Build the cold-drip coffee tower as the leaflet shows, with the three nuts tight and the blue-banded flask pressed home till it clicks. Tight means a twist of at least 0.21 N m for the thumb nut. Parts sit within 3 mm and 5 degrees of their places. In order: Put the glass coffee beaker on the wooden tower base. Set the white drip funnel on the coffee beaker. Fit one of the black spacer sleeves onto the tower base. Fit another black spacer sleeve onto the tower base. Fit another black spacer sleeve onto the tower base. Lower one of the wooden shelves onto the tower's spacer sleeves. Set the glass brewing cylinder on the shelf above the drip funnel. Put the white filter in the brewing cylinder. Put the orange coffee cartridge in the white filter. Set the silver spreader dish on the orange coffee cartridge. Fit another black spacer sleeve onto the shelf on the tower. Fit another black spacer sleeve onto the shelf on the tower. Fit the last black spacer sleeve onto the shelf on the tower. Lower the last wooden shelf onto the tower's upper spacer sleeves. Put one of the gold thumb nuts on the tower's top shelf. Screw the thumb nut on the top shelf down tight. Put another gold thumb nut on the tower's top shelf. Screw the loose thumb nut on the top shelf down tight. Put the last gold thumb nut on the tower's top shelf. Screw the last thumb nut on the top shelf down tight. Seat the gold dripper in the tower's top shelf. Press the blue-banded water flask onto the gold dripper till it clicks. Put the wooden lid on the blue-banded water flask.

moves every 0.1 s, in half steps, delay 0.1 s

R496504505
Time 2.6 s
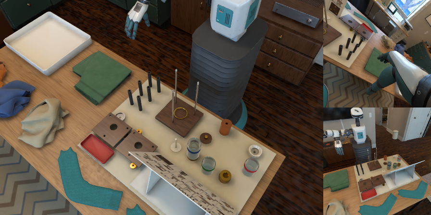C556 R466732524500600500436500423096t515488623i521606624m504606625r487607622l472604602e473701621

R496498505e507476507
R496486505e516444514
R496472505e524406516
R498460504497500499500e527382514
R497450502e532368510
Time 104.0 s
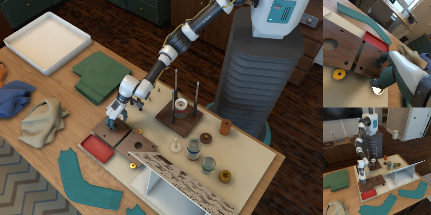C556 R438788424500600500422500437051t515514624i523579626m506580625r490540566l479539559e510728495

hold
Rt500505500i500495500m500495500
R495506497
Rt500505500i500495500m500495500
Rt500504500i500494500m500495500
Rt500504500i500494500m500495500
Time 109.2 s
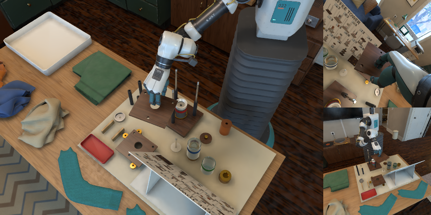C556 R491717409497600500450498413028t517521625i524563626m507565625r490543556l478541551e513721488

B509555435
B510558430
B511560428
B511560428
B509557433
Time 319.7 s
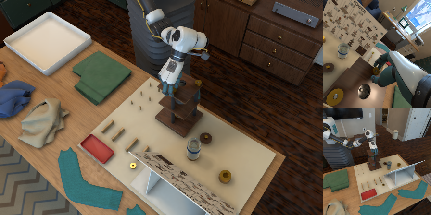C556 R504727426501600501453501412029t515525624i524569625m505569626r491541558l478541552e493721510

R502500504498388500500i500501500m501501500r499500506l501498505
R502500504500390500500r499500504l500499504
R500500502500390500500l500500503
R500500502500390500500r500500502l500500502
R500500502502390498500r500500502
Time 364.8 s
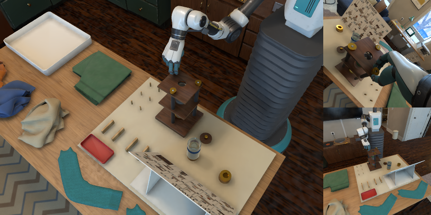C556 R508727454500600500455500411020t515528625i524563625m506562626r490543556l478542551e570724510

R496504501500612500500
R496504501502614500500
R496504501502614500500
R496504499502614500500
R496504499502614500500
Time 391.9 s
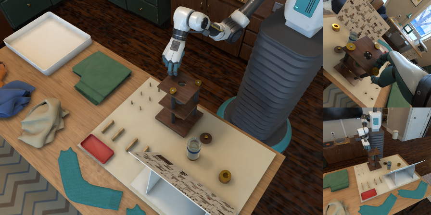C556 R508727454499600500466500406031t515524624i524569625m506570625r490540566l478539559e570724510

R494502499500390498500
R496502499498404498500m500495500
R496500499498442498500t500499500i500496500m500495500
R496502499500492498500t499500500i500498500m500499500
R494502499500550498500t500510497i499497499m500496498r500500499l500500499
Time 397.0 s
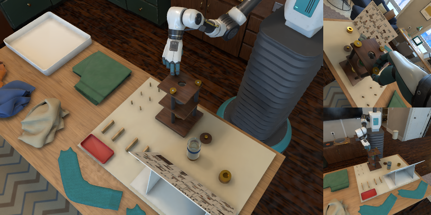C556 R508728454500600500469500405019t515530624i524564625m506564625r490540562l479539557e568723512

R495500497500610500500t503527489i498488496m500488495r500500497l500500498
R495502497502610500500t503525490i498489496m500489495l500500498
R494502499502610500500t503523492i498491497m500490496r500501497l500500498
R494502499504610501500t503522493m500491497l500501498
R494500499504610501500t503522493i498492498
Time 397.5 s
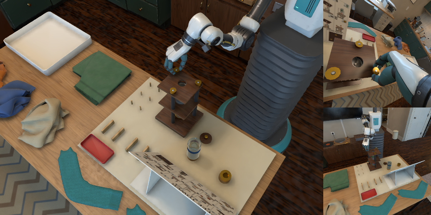C556 R508728454501600499403500474019t514529624i524563625m506563625r490540558l479540553e583725498

R494500499502608500500r499501499l500501499
R494500499502608500500t503521493l500501499
R494500499502602498500t503516495i499494498m500494497r500501499
R494500499502566498500t501506499i500498499m500498499r501500500
Rt500499500i500501500m500501500l500499501
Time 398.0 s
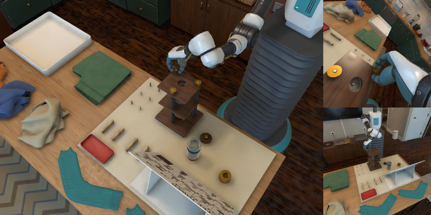C556 R508728454500600499425501566019t514529624i524563625m506564625r490541557l478541551e581710487

R496500501502470500500t501497500i500504500m500503500
R496502499502426500500t501495500i500505500m500505500
R498504500500400498500t502496500m500505500r499499504l501499502
R498502502500392498500i500503500m500503500l501498503
R495502503500388500500t501499500r499501505l501499505
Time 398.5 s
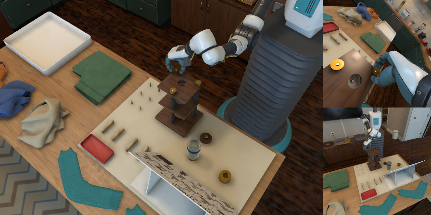C556 R508728454500600500407500538030t514524624i524568625m506569625r491541558l478540552e584717490

R494502501500386500500t500501500r500500505
R494502499500386500500t500501500l500500502
R496500499500386500500r500499503l500500502
R496502499500386500500r500500502
R496502499498386500500l500500502
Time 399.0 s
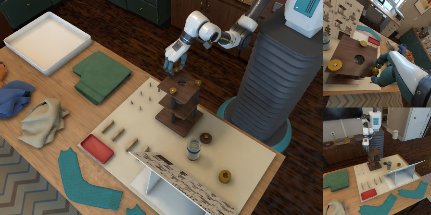C556 R508727454500600501420500441031t515524624i524570625m506570625r490540564l479539558e578726503

R496502499498386498500
R496502499500386498500
R494502499500388498500
R494502499498392498500
R496500499498418498500
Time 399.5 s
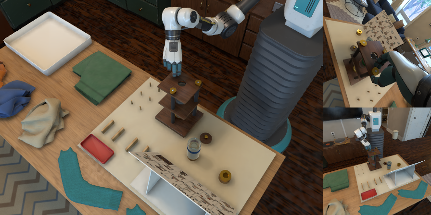C556 R508728454499600501510501400031t515524624i524570625m506570625r490540566l478539559e561716512

R496500499498460498500
hold
hold
hold
hold
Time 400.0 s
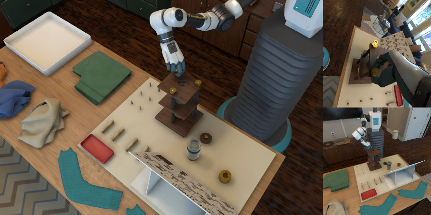C556 R508727454500600500545500411031t515524624i524570625m506570625r490540566l478539559e557706510

hold
R493504496
hold
R494504499
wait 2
R496504501
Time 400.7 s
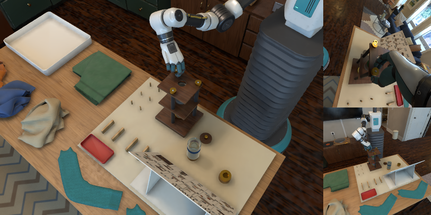C556 R508728454500600500545500411031t515524624i524570625m506570625r490540566l478539559e557706510

R496506501t500505500i500496500m500495500
R496506501
Rt500505500
Rt500505500i500496500
R494502499500504500500t500500499m501500500
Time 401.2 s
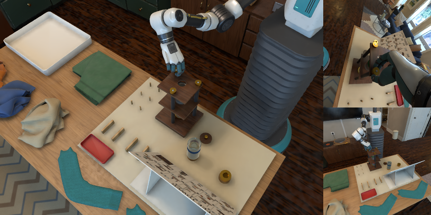C556 R508728454500600500545500411024t515528625i524566625m506566625r490540566l478539559e557706510

R494502499500530500500t500501500i500501501m500499500
R494504499500560500500t501513497i499496499m500494498r500500499l501500499
R496504501500574500500t502524493i498491497m499489496r500500497l501500497
R496502499500576500500t504530488i498486495m499486494
R497502497500576498500t504529488i498485495m499485494r500500497l501500497
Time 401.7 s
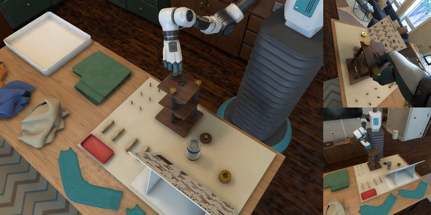C556 R508728455500600500504500400018t514532624i524565625m506565625r490540564l479539558e561716513

R497502497500576498500r500500497l501500497
R497502497500576500500
R495502497500576500500t505530487r500500497l500500498
R494502499502576500500r500500497l500500498
R494502499502576500500
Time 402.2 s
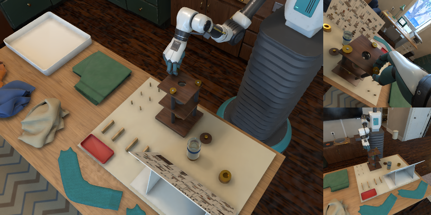C556 R508728454501600499439500421018t512531624i525564625m505564625r490540560l479539554e573726509

R494502499502576500500t508531487r500501498l500501498
R494502499502574500500
R494502501502556500500
R494502499502536500500t513530488i496486495r499501499l500501499
R494502499502528500500
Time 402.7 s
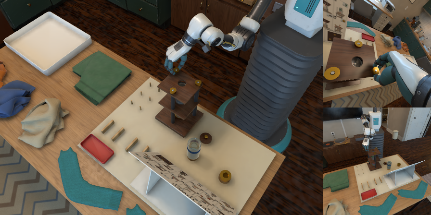C556 R508728454500600499405500469016t508532623i525563625m505563625r490541558l479540552e583726499

R496502501500494500500t515530487
Ri496485495r500501499l500501500
hold
hold
hold
Rt509520493i498488496m500492496
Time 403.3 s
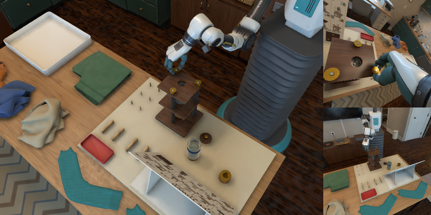C556 R508728455500600499405499468018t511531624i524565625m505562625r490542556l478542551e583726499

Rt502505499i500497499m500498499
Rt500499500i500502500m500501500
Rt500497500i500504500m500504500
Rt501493500i500507500m500507500r500500501l500500501
Rt504492500i500507500m500508500r500499502l501498503
Rt504494500i500502500m501505500r500498506l501498505
Rt503498500r500500504l500499503
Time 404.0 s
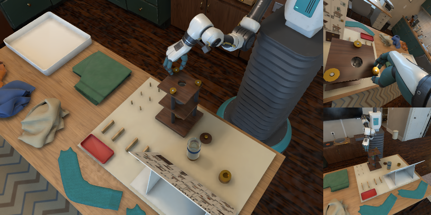C556 R508728455500600499405499469034t513523624i524573626m505570625r490542558l478540553e583726499

R496502501500492500500r500499503l500500502
R496502501500466500500t501501500r500500502l500500502
R496504501500452500500
Rr500500502
R496504501500494500500r500500502l500500502
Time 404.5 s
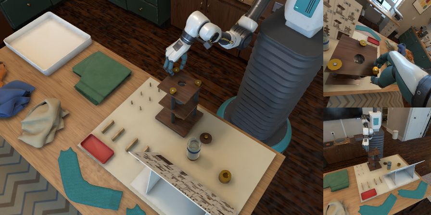C556 R508728455500600499414499448034t515523624i524571625m506571625r490541563l478540557e580727502

R498502498r500500502
Rr500500502
Rl501500501
hold
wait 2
R498502502
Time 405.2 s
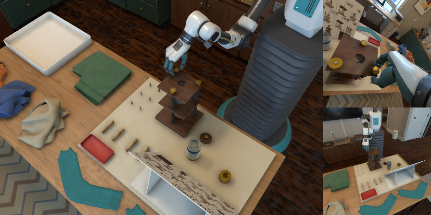C556 R508728455500600499414499448034t515523624i524571625m506571625r490541566l479539559e580727502

hold
hold
R495502497
R493502492
hold
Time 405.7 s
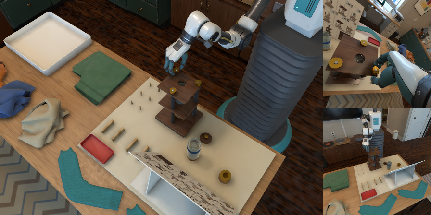C556 R508728455500600499414499448034t515523624i524571625m506571625r490541566l479539559e580727502

hold
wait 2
R496502499500502498500t500504500i500495500m500496500
hold
R496502499500500500500i500495500
Rt500503501i500494500m500496501
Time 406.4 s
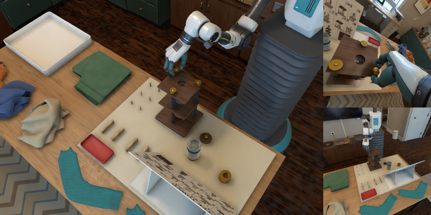C556 R508728454500600499414500449028t515525624i524568625m506568625r490541566l479539559e580727502

Rt500503501i500495500m500496501
Rt500504500m500496500
R496502501500504500500t500506499i499496499
R496502501500528500500t501518494i498491497m500492496r500500498l500500498
R496504499500556498500t503528489i497485495m499487494r500500497
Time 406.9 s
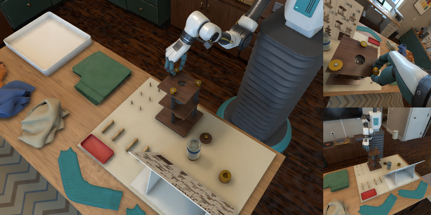C556 R508728454500600499413499450022t515527625i524564626m506565626r490541566l479539559e580727501

R496502499500570498500t503531487i497484494m499485493l500500497
R496502501500568500500t505527490i497485495m499486494r500500497
R496500501500542502500t507522493i498488496m500487495r500500497l501501498
Rt509525491i497487495m500486494l501501498
Rt510528489i497486495m500484493r500500497l501501498
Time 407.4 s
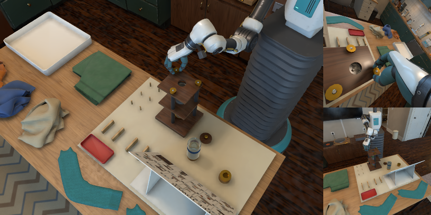C556 R508728453500600499400500497018t510530624i524562625m506565625r490541562l479540556e585723494

Rt511530488i497485495l500500498
Rr500501497l500500498
Rt511530488l500500498
R496502501t511530488i496484494m498483493r500501498
R496502501500502498500
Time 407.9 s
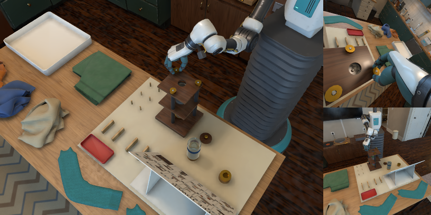C556 R508728454499600499400499498018t511530624i525562626m507565625r490541558l479541553e585723494

Rt512530488r499501499l500501499
hold
R496502501500504500500
R496502501500524500500
R498502502500542500500
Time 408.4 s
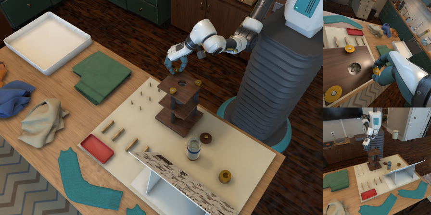C556 R508728454500600499400500499018t514530624i525562626m506564625r490542557l478542551e585723494

R498502500500532498500
R498502500500514498500
R498502502
hold
hold
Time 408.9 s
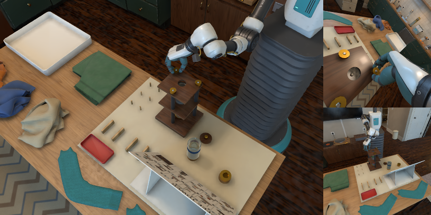C556 R508728454500600498402500519018t514530624i525562626m506564625r490542557l478542551e585721492

R496502501502522500500
R496502501500540500500
R496502501500532500500t511531487i496483493m500485493r500501499
hold
hold
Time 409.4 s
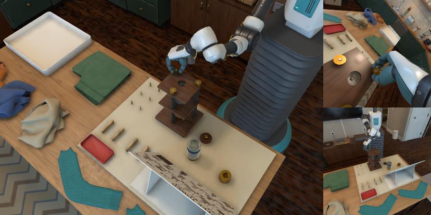C556 R508728454499600499407500537018t513529624i525561625m506564625r490543556l478542551e584718490

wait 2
Rt506517495i498492497m499492497
Rt499500500i500499500m500499500
Rt500498500i500502500m500502500
Rt501496500i500504500m500504500
Rt502493500i500509500m500508500r500499502l500499501
Rt502494500i500509500m500506500r500497503l501497503
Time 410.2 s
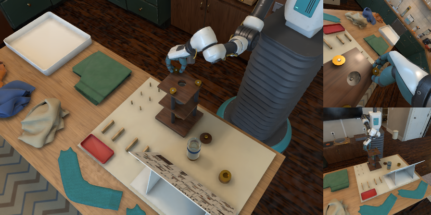C556 R508728454499600499407500538025t513526624i525565626m506567626r490543556l478542551e584718490

Rt501497500i498506500m500502500r500498506l501498505
Rt501500500i498501500r500499504
Rl500500502
Rt500501500r500500502l500500502
Rt500501500r500500502
Rr500500502
Rr500500502l500500502
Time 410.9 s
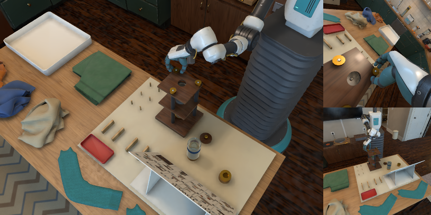C556 R508728454499600499407500538034t515522624i524571626m506571626r490541563l479539557e584718490

R496492499500500498500t500499500i500501500m500501500r500500502
R496470499r500500502
R493456503500498500500t500489500i500511500m500512500l501500501
R488458510499496504500t500484500i500515500m500516500
R486470509
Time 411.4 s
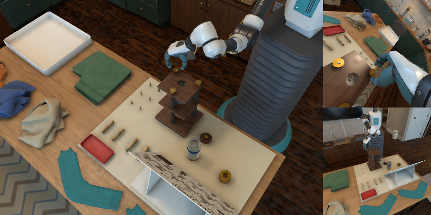C556 R508721454499600499407500537045t515517625i524577626m507577626r490540566l479539559e583715489

R490488506
hold
hold
hold
B500502500
R496502499 B502508502
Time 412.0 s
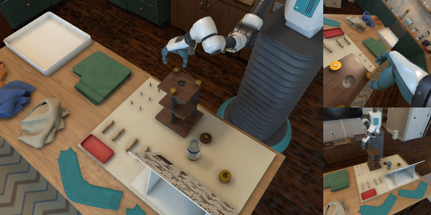C556 R507718456498600499407499536066t515506624i524587626m507587626r490541566l479539560e581714489

B504517504
B507527506
B509535507
B510542509
B512548511
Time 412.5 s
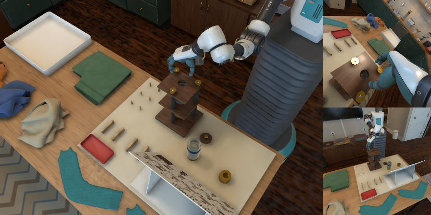C556 R514719440499600499406499534066t515506624i524587626m507587626r490541566l479539560e588713477

B514555512
B514559513
B514565514
B515567515
B516568515
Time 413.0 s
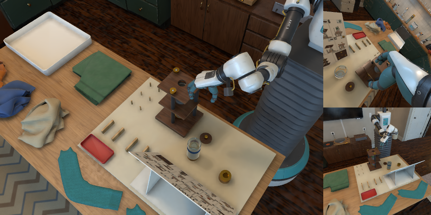C556 R535718405498600498404499530066t515506624i524587626m507587626r490541566l479539560e607714446

B516566515
B516565514
B515562514
B513558513
B512553512
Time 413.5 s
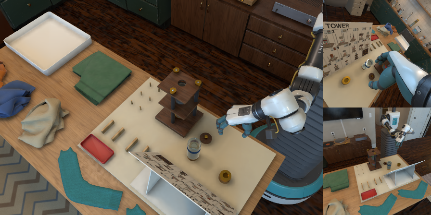C556 R558719366499600499403499524066t515506624i524587626m507587626r490541566l479539560e629714411

B511546510
B510539509
B507531507
B505523505
B503514503
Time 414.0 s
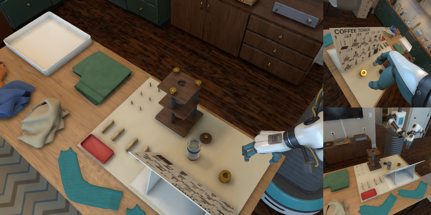C556 R575719343499600499402499521066t515506624i524587626m507587626r490541566l479539560e645714389

hold
hold
hold
hold
hold
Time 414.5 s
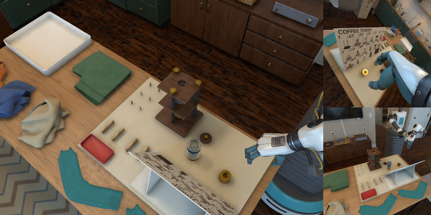C556 R576719342499600498402499521066t515506624i524587626m507587626r490541566l479539560e647714386

hold
hold
hold
hold
R493524508500496500500
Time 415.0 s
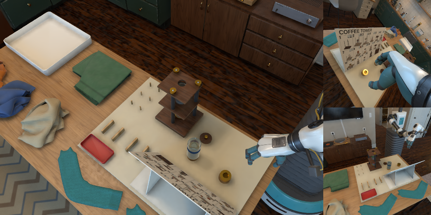C556 R576719341499600498402499521066t515506624i524587626m507587626r490541566l479539560e647714386

R482554512502494501500
R476576516502492501500
R473584519502490501500
R476588523501488498500
R477588525501488498500
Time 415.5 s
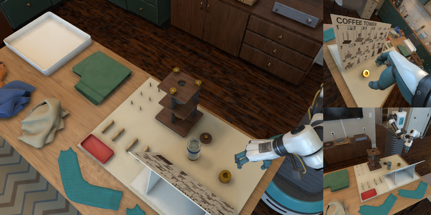C556 R570736345499600500401499514066t515506624i524587626m507587626r490541566l479539560e647722392

R478586524500488500500
R478590524500490500500
R477588521500490500500
R477590521500490500500
R476588523499492502500
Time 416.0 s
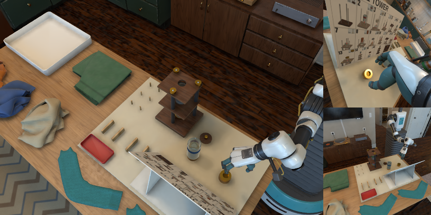C556 R563761351500600500400500503066t515506624i524587626m507587626r490541566l479539560e645732403

R479584522499494502500
R481574521500494500500
R484556518
R491530512
R499508504
